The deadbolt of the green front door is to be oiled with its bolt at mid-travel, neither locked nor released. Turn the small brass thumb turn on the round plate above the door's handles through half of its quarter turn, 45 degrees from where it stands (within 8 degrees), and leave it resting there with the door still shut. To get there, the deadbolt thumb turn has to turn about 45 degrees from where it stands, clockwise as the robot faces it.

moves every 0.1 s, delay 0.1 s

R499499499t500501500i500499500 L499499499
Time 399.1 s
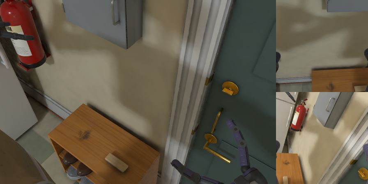C548 R538626323453507588581463546126t500426646i500574647e528637228 L390646453555550567578497438126t500575646i500426647e306633387

R502503505500502497500t500512500i500488500
R506510513501505493500
R510517523501508489500t500511499i500489499
R513522530501510487500t500507499i500490499
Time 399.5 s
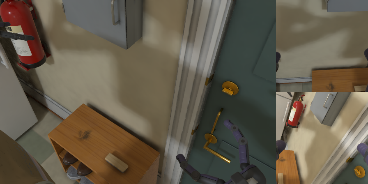C548 R540629327457509590580458543109t500437646i500563647e528638228 L390646453555550567578497438126t500575646i500426647e306633387

R516524534501512486500t500506500i500489500
R517526536501512485500t500505500i500488500
R517526537501512484500t500506500i500488500
R518527538501512484500t500507500i500488500
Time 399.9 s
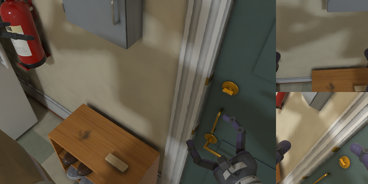C548 R548641344475515596574439529087t500445646i500548647e530643235 L390646453555550567578497438126t500575646i500426647e306633387

R518526538501512484500t500508500i500488500
R517526538501512484500t500508500i500488500
R516525537501512484500t500508500i500488500
R515523535500512484500t500508500i500489500
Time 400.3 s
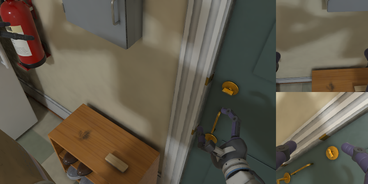C548 R555653360494517598562423517063t500455646i500535647e529650246 L390646454555550567578497438126t500575646i500426647e306633387

R514521533500512484500t500508500i500495500
R512519531500512484500t500511500i500496500
R511518529499512484500t500512500
R510515525499512485500t500502500i500495499
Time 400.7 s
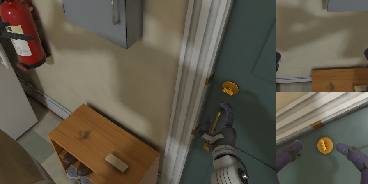C548 R561660372511516598547412509047t500465646i500529647e526656254 L390646454555550567578497438126t500575646i500426647e306633386

R508512522499513485500t500509498i500482495
R506511519499513485500t500504499i500495499
R505509516499513485500t500513497i500488496
R504507513499513485500t500500501i500509502
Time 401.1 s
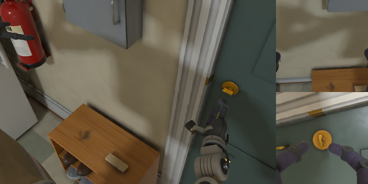C548 R564666382530513595529404504028t500473645i500518644e520663263 L390646454555550567578497438126t500575646i500426647e306633386

R503505511499513485500i500509502
R502503508499513486500
R501502506499513487500
R500501503499511490500
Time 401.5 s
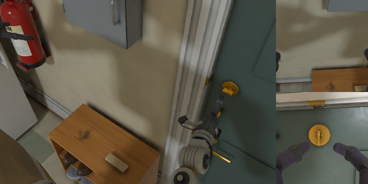C548 R566668387550506587507400502037t500473646i500526646e511669273 L390646454555550567578497438126t500575646i500426647e306633386

R500500501500507493500
R500499499500504497500
hold
hold
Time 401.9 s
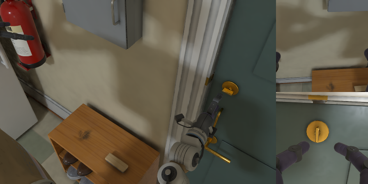C548 R566668387556503583501400503037t500473646i500527646e508670276 L390646454555550567578497438126t500575646i500426647e306633386

hold
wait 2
R500497498
hold
R501498497
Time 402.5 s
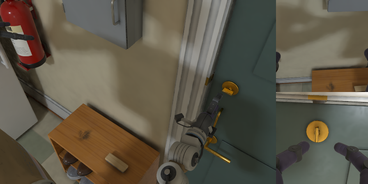C548 R566668387556503583502400502037t500473646i500527646e507670276 L390646454555550567578497438126t500575646i500426647e306633386

hold
hold
R509503509501500500500t500505500i500496500
R517507519501501500500
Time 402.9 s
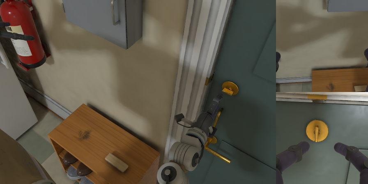C548 R567668388556502583501400502036t500473646i500526646e508670277 L390646454555550567578497438126t500575646i500426647e306633386

R520508523502501500500
R519506521502501500500t500504500i500496500 L500498499
R515504517501502500500t500501500i500499500
R512501513501502500500t500506498i500491498
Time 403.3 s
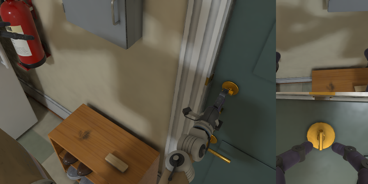C548 R575671397557500582501400499027t500479646i500522646e510667287 L390646454555550567578497438126t500575646i500426647e306633387

R508500509t500501500i500498500
R505499505t500505499i500492498
Rt500498501i500502501
R501498499
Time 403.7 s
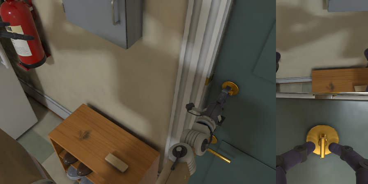C548 R577672401558499581501400499018t500482645i500517645e510663294 L390646454555550567578497438126t500575646i500426647e306633386

hold
hold
Rt500504500i500496500
hold
Rt500504500
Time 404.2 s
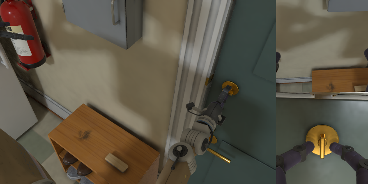C548 R578672401558500581501400499020t500482646i500518646e511663294 L390646454555550567578497438126t500575646i500426647e306633386

Rt500504500i500496500
Rt500504500i500496500
Rt500504500
Rt500504500i500496500
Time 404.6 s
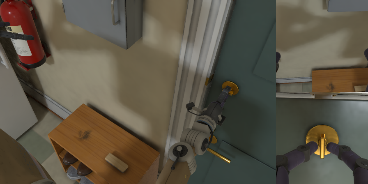C548 R578672401558500581501400499010t500487646i500513646e511663294 L390646454555550567578497438126t500575646i500426647e306633386

Rt500504500i500496500
Rt500504500i500496500
Rt500504498i500494497
Rt500513493i500480490
Rt500521487i500468480
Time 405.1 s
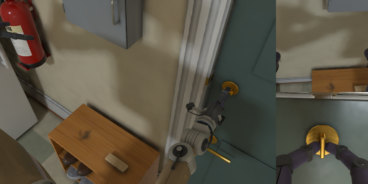C548 R578672401558500581501400499004t500490646i500511646e511663294 L390646454555550567578497438126t500575646i500426647e306633386

R500499498501500501500t500523486i500467478
R500499498504500506500i500467479
R500498498509500512500
R500498498515500521500
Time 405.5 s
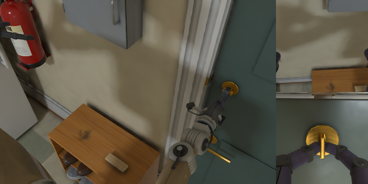C548 R578672401558500581507400495001t500492645i500510645e510663295 L390646454555550567578497438126t500575646i500426647e306633386

R500498498520500528500
R500498498523500531500
R500498498523500531500
R500498498520500526500
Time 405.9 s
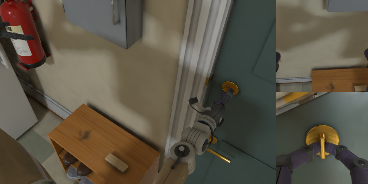C548 R578672401558500581543415469001t500492645i500509645e505665297 L390646454555550567578497438126t500575646i500426647e306633386

R501498498515500519500
R501498498508500510500
hold
R501498498500500501500
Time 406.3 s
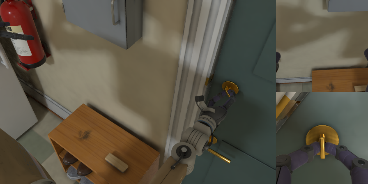C548 R578672401558499581561434456001t500491645i500509645e504665298 L389646454555550567578497438126t500575646i500426647e306633386

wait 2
Rt500517491i500474486
Rt500506497i500491496
Rt500499500i500501500
R500499498t500497500i500503500
Rt500496500i500505500
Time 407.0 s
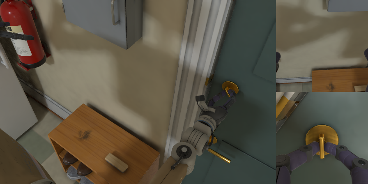C548 R578672401558500581562435456006t500488645i500511646e504665298 L390646454555550567578497438126t500575646i500426647e306633386

Rt500483500i500518500
Rt500482501i500516501
Rt500487501
Rt500496500
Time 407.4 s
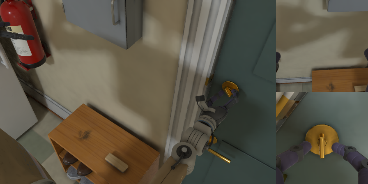C548 R578672401558500581562435456038t500471646i500526646e504665298 L390646454555550567578497438126t500575646i500426647e306633386

hold
hold
R498498495
R494498490
R490499484
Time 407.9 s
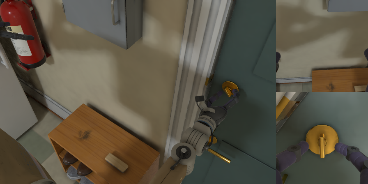C548 R577672400558500581562435456039t500471646i500528646e503666297 L390646454555550567578497438126t500575646i500426647e306633386

R487499479
R483499475
R481499473e486513474
R482499473e486512474
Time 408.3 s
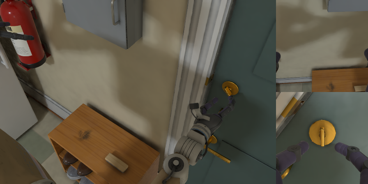C548 R570672391558501581562435456040t500471646i500528646e497672287 L390646454555550567578497438126t500575646i500426647e306633386

R484499475e487510477
R487498480e489507483
R491498486e492504488
R495499491e496502494
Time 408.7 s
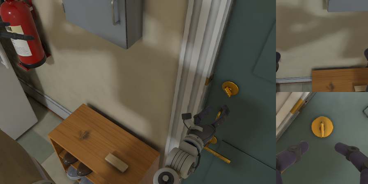C548 R564672382558500581562435456040t500471646i500528646e492675279 L390646454555550567578497438126t500575646i500426647e306633387

Re499500498
hold
hold
hold
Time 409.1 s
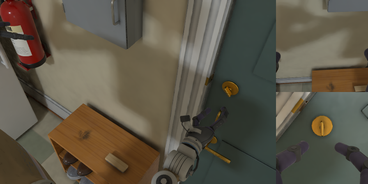C548 R564672382558500581562435456040t500471646i500528646e491675278 L390646454555550567578497438126t500575646i500426647e306633387

hold
hold
hold
hold
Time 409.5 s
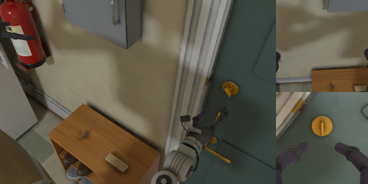C548 R564672382558500581562435456040t500471646i500528646e491675278 L390646454555550567578497438126t500575646i500426647e306633386

hold
hold
hold
hold
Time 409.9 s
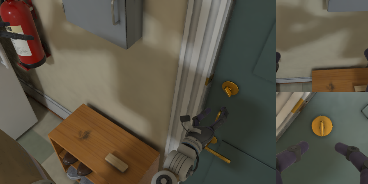C548 R564672382558500581562435456040t500471646i500528646e491675278 L390646454555550567578497438126t500575646i500426647e306633386

done
